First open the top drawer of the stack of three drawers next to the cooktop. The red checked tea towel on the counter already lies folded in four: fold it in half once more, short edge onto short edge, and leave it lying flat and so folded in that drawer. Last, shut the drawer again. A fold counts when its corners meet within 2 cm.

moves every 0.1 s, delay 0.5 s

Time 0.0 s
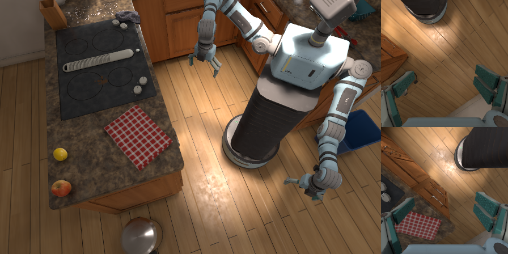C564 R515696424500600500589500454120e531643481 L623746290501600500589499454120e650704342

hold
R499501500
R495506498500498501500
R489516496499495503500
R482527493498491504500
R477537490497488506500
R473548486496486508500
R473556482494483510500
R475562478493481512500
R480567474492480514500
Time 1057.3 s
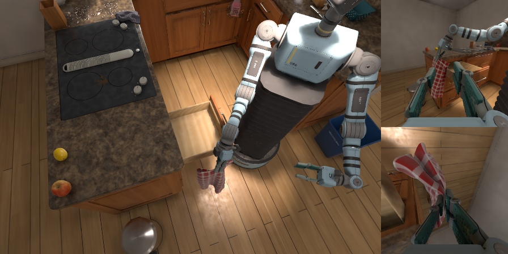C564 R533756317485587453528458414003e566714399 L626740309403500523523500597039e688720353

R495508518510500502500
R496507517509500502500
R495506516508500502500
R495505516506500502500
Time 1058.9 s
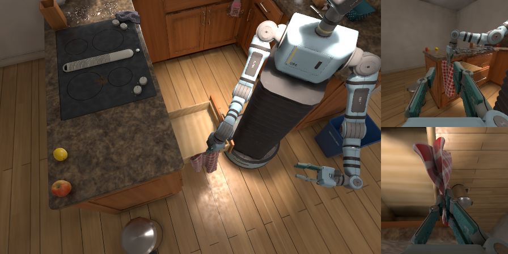C564 R524768345476597490530498405003e564719404 L626740309403500523523500597039e688720353

R496502515498500499500
R495502515497500499500
R495502515496500498500
R495502515496500498500
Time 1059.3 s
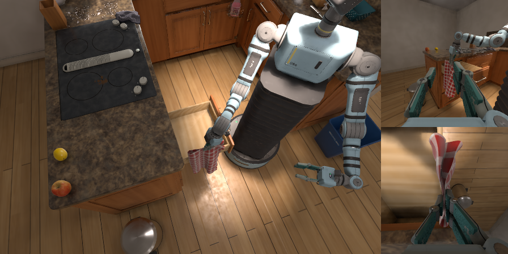C564 R521770352476596487530495405003e563724411 L626740309403500523523500597039e688720353

R495501515496500498500
R495501514495500499500
R495501515495500498500
R495501515496500498500
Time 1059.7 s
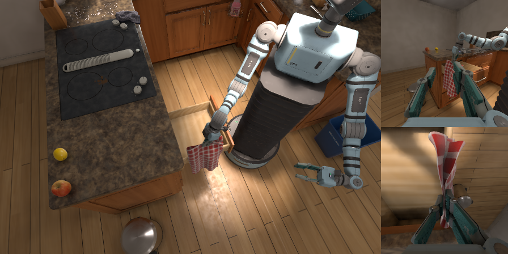C564 R520770358478596483530490405003e561728419 L626740309403500523523500597039e688720353

R495501514496500498500
R495501513496500499500
R497501508498500499500
hold
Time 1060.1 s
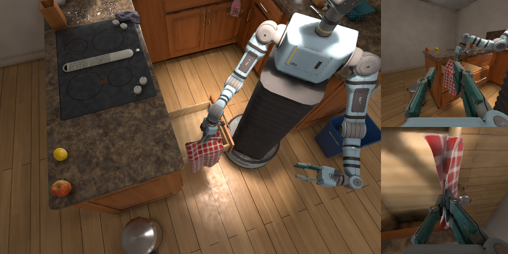C564 R518771364480595476530483406003e557731428 L626740309403500523523500597039e688720353

hold
hold
hold
hold
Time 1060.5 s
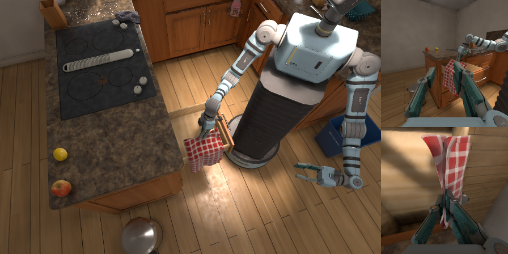C564 R516771370482594470530476407003e554732438 L626740309403500523523500597039e688720353

hold
hold
hold
hold
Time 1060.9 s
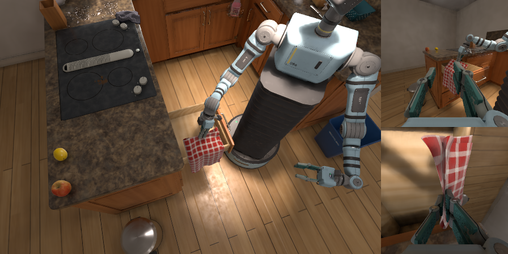C564 R515772370483594470529476408003e553731439 L626740309403500523523500597039e688720353

hold
hold
hold
hold
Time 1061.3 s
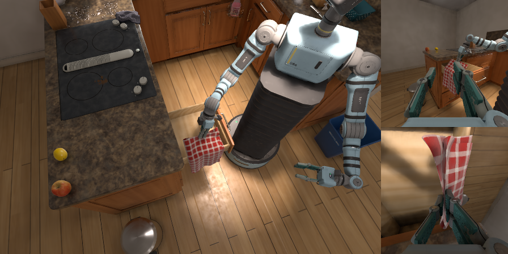C564 R515772370483594470529476408003e553731439 L626740309403500523523500597039e688720353

hold
R498500509497500499500
R495501516495500499500
R494501520495500498500
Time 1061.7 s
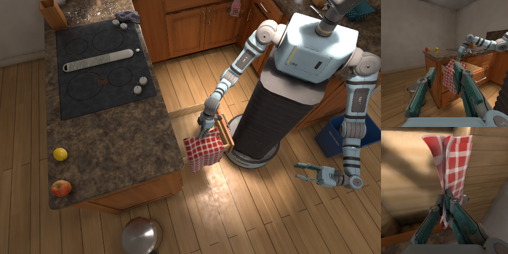C564 R515772370482594470529476408003e553731439 L626740309403500523523500597039e688720353

R493502521495500498500
R493502521495500498500
R493501520495500498500
R494501519495500498500
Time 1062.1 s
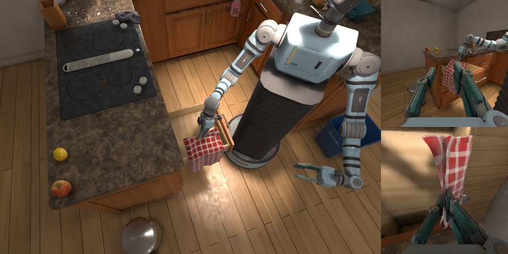C564 R515772371483593469529474408003e552731441 L626740309403500523523500597039e688720353

R495501519495500498500
R495500520496500499500
R494500521498500499500
R494501519
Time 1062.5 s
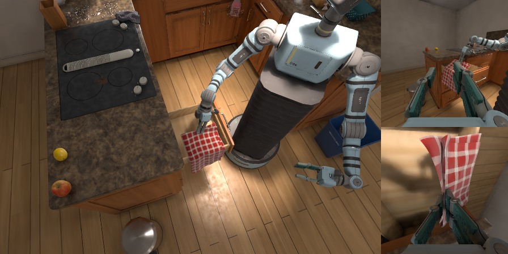C564 R512772380485591461529467410003e547729455 L626740309403500523523500597039e688720353

R493502519
R493502519
R494502519
R494502519
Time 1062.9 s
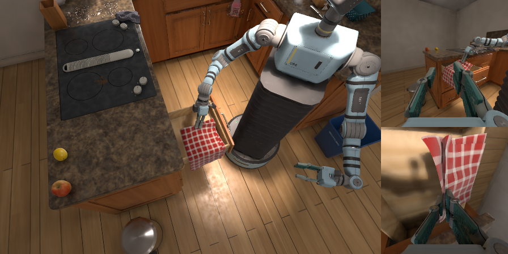C564 R510773388487588455528460413003e542724468 L626740309403500524524500597039e688720353

R494501518502500501500
R494500518504500502500
R494500517507500502500
R494501517509500502500
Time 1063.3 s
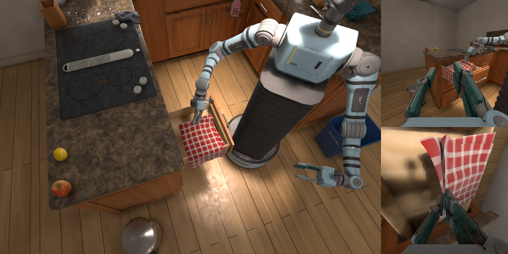C564 R507773396487588455527459413003e538717477 L626740309403500523523500597039e688720353

R494501517510500503500
R494501517509500503500
R495500515508500503500
R497500510
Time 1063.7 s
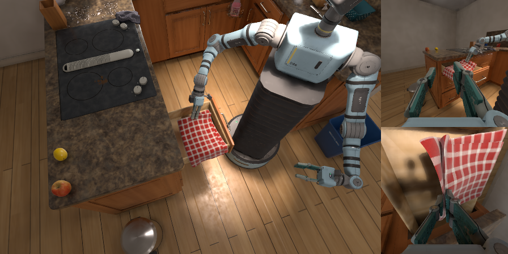C564 R505774404486589457528462412003e535710483 L626740309403500523523500597039e688720353

hold
R500500501501500500500
hold
hold
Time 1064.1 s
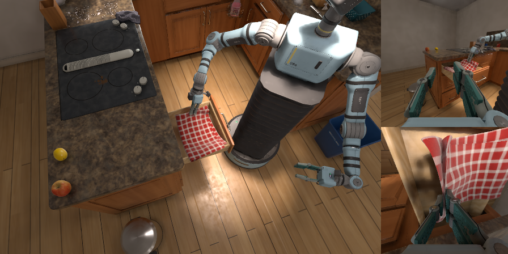C564 R502774411483593468529474408003e534708483 L626740309403500523523500597039e688720353

hold
hold
hold
hold
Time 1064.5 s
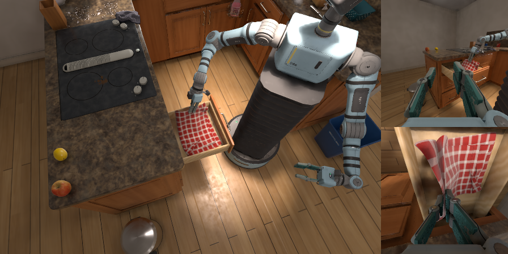C564 R501774414481594473530479407003e533707484 L626740309403500523523500597039e688720353

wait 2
R502491495498500499500
R504483491496500499500
R504479489496500499500
R503479489496500498500
R503480489496500498500
R504481489495500498500
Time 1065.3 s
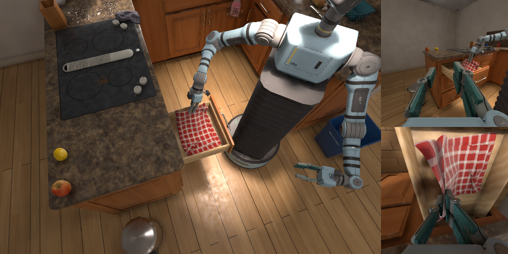C564 R501774413481594472530479407003e533707484 L626740309403500523523500597039e688720353

R504482488495500498500
R504482486496500498500
R504482485496500499500
R505483484496500499500
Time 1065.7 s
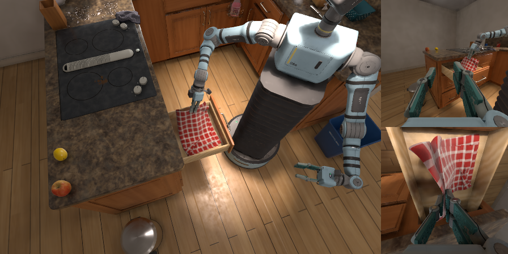C564 R503765409483593467529473408003e530701484 L626740309403500523523500597039e688720353

R505484484496500499500
R504484484497500499500
R504486485497500499500
R505488485497500499500
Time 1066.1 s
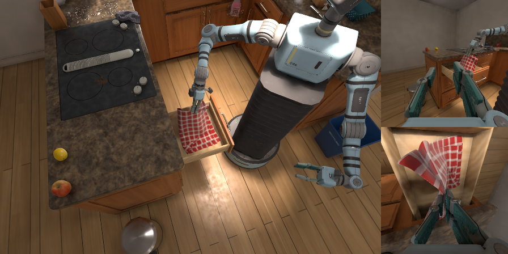C564 R505757403485591462528467410003e527696483 L626740309403500523523500597039e688720353

R505489486497500500500
R505490487498500500500
R505491487498500499500
R505492487498500499500
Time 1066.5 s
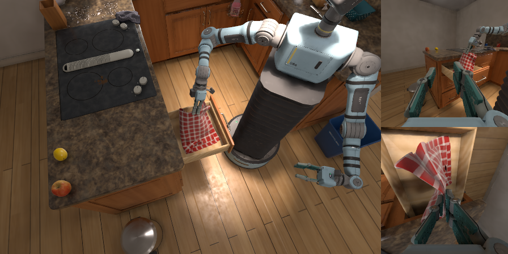C564 R506750397487590458528462411003e526698480 L626740309403500523523500597039e688720353

R504492488498500500500
R504492487498500500500
R505492487498500499500
R505492487497500499500
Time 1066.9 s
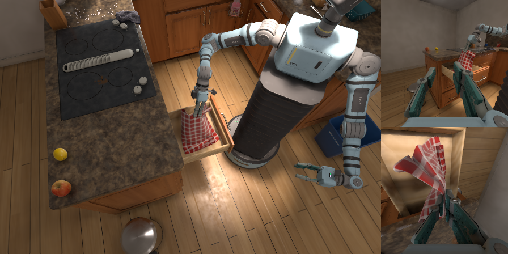C564 R509746391487588455527460413003e527703475 L626740309403500523523500597039e688720353

R504492487
R504492487498500500500
R502495491
hold
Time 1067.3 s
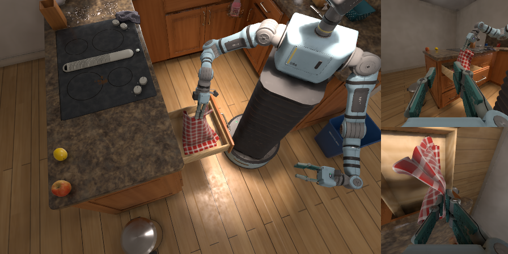C564 R510743385488587453527457414003e528709469 L626740309403500523523500597039e688720353

hold
hold
hold
hold
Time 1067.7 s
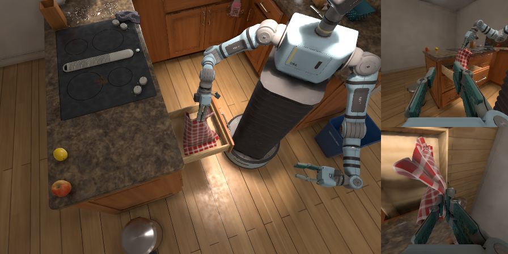C564 R512739380489586451527455415003e530713463 L626740309403500523523500597039e688720353

hold
hold
hold
hold
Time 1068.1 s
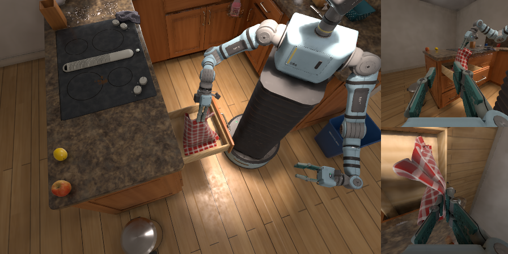C564 R512739380488586450527455415003e530714462 L626740309403500523523500597039e688720353

hold
hold
R499503507501500500500
R498507513503500501500
R496508515504500501500
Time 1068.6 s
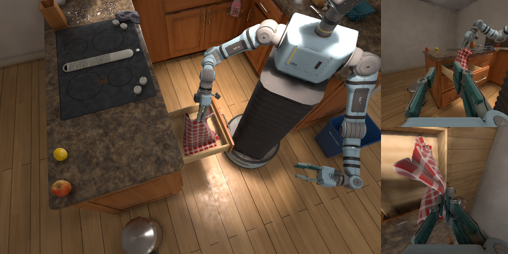C564 R512739380488586450527455415003e530714462 L626740309403500523523500597039e688720353

R495508515504500501500
R494509516504500501500
R495509516504500501500
R496509515504500501500
R496509515504500502500
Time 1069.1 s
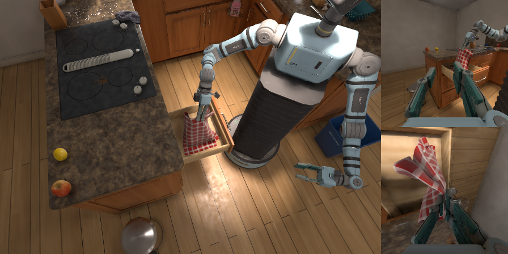C564 R511742384488588453527458414003e530712466 L626740309403500523523500597039e688720353

R495510515505500502500
R495511516505500501500
R495511516505500501500
R495511516506500502500
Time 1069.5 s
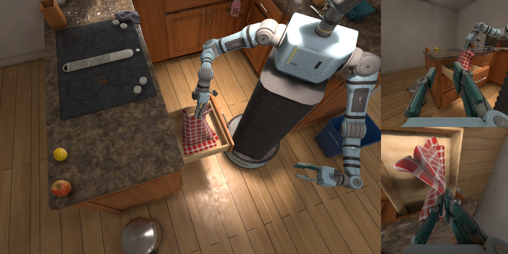C564 R509745390486589457528462412003e529709470 L626740309403500523523500597039e688720353

R495512516506500502500
R495512516505500502500
R496513516505500502500
R496513516505500501500
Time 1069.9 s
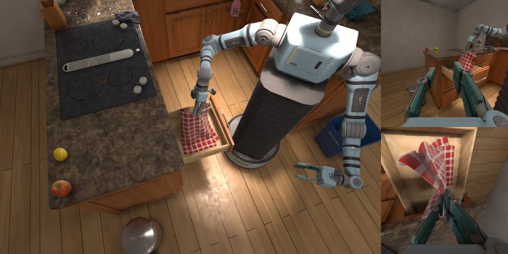C564 R507750396484592463529469409003e528706474 L626740309403500523523500597039e688720353

R496512515505500501500
R495512514505500501500
R496512512505501502500
R496512512505501502500
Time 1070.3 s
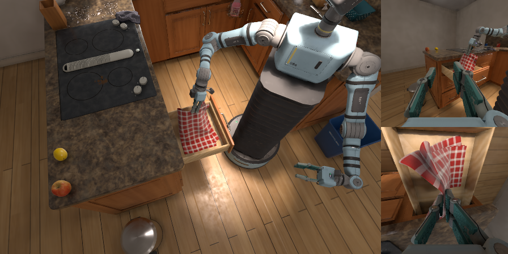C564 R505755403482594470530476408003e528704478 L626740309403500523523500597039e688720353

R497513513505500502500
R497513513504500501500
R496513512504500501500
R496513512504500502500
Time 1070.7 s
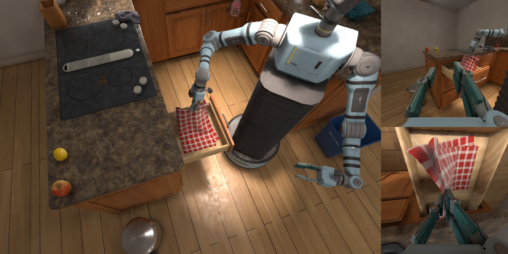C564 R503761409481595477530483406003e529704480 L626740309403500523523500597039e688720353

R496512512505500502500
R497511511504500502500
R498506507503500501500
R500502503
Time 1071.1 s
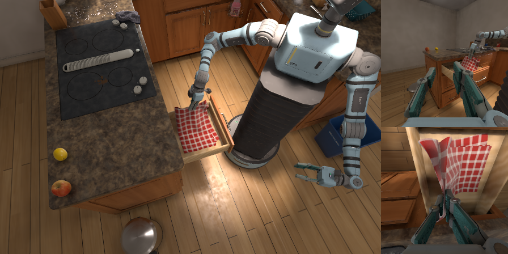C564 R501766414478596482530489405003e531706481 L626740309403500523523500597039e688720353

hold
hold
hold
hold
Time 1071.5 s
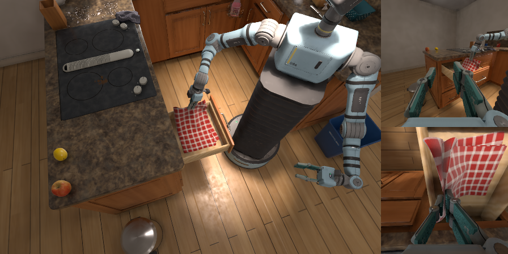C564 R499772418476596488530495405003e533708481 L626740309403500523523500597039e688720353

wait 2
R500499500
R500495500e499495500 L500496500e500496500
R500488500e500488500 L500488500e500489500
R500481501e500480500 L500481500e500481501
R500478501e500478500 L501478501e500478501
R500481500e501481499 L501481501e499478500
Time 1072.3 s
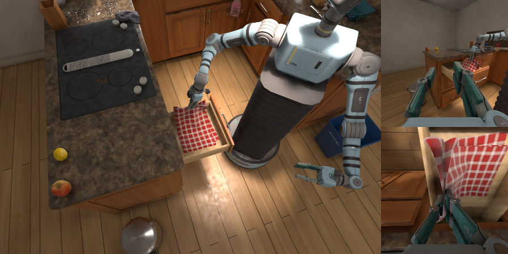C564 R500772419476596489530496405003e533709481 L626740309403500523523500597039e688720353

R501489500e502489499 L500489501e499485499
hold
R500500500
L500500499
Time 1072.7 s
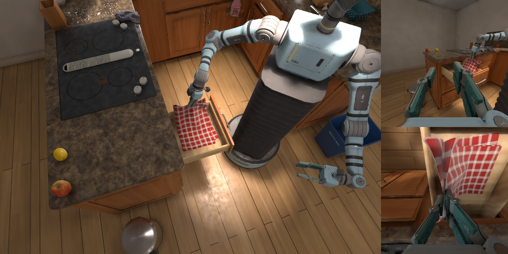C564 R499766419476596489531496405003e533704481 L626734309403500523523500597039e689716353

hold
hold
hold
hold
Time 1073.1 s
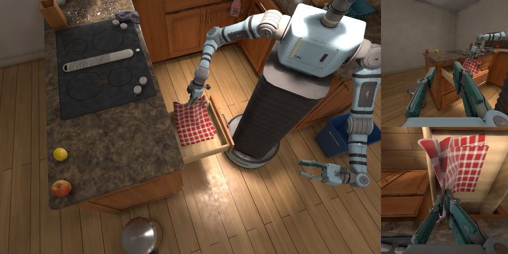C564 R500762419476596489530496405003e534699481 L626730309403500523523500597039e688710353

R501490499
R501481498
R501478498
R501478499
R501478498
R501479497
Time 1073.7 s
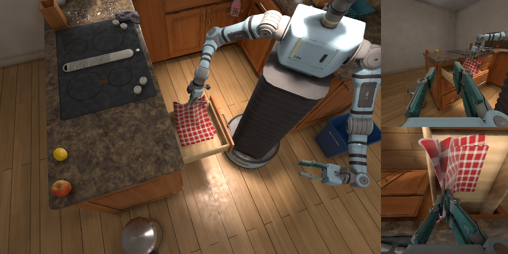C564 R499762419476596489530496405003e533699481 L626730309403500523523500597039e688710353

R501480496
R501481497
R500483497
R501483497
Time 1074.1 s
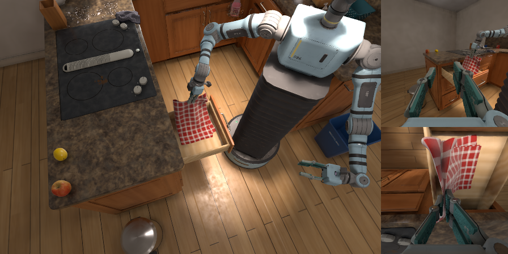C564 R500753418476596489530496405003e529691482 L626730309403500523523500597039e688710353

R502483498
R502483498
R501484498
R500485498
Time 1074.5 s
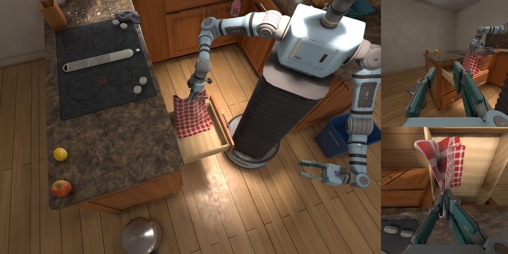C564 R500744416476596489530496405003e525684481 L626730309403500523523500597039e688710353

R500486499
R501486499
R501486498
R501487498
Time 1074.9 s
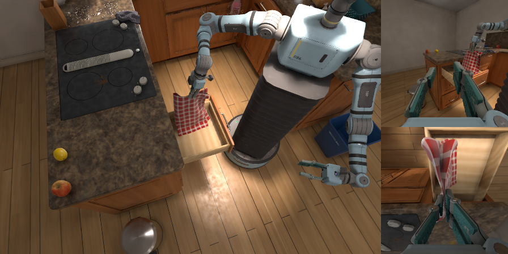C564 R501737415476596489530496405003e522678481 L626730309403500523523500597039e688710353

R500487499
R500488500
R500493500
hold
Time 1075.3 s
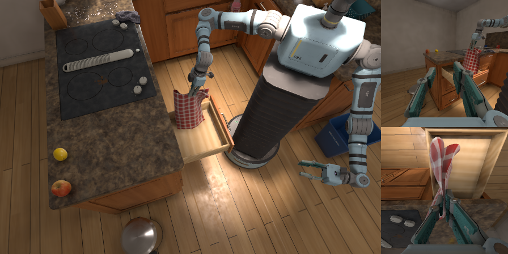C564 R501731415476596489530496405003e520671480 L626730309403500523523500597039e688710353

hold
hold
R500499500
hold
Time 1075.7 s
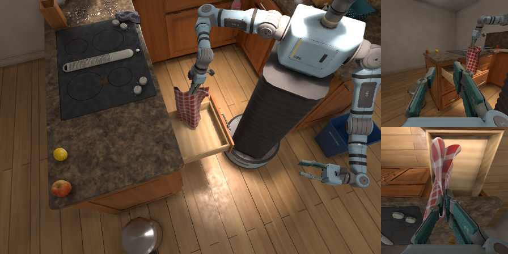C564 R501726414476596489530496405003e519666480 L626730309403500523523500597039e688710353

hold
hold
hold
hold
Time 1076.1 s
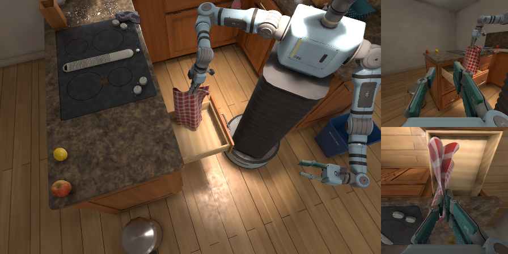C564 R501725414476596489530496405003e519665480 L626730309403500523523500597039e688710353

hold
hold
hold
hold
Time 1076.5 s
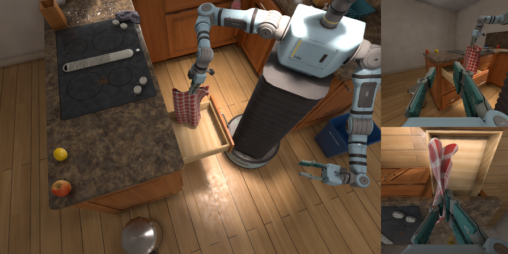C564 R501725414476596489530496405003e519666480 L626730309403500523523500597039e688710353

hold
hold
hold
hold
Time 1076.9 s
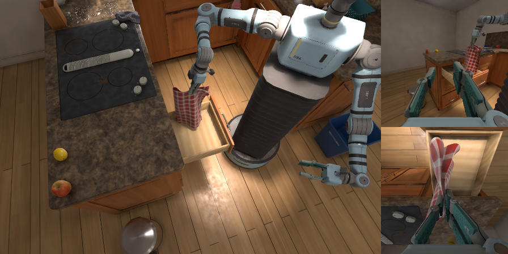C564 R501725414476596489530496405003e519666480 L626730309403500523523500597039e688710353

hold
hold
hold
hold
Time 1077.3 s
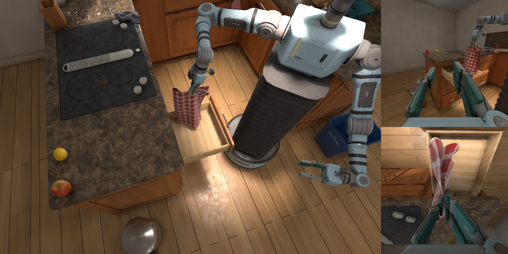C564 R501725414476596489530496405003e519666480 L626730309403500523523500597039e688710353

hold
hold
hold
hold
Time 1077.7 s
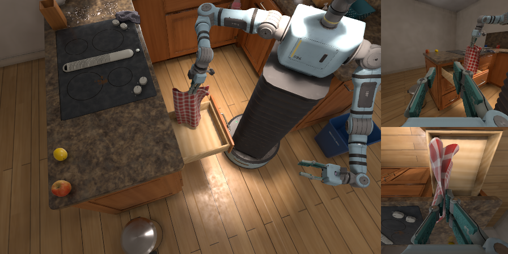C564 R501725414476596489530496405003e519666480 L626730309403500523523500597039e688710353

hold
hold
hold
hold
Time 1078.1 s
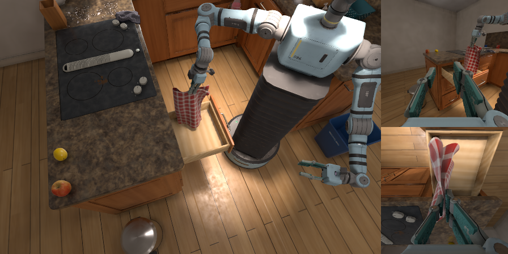C564 R501725414476596489530496405003e519666480 L626730309403500523523500597039e688710353

hold
hold
hold
hold
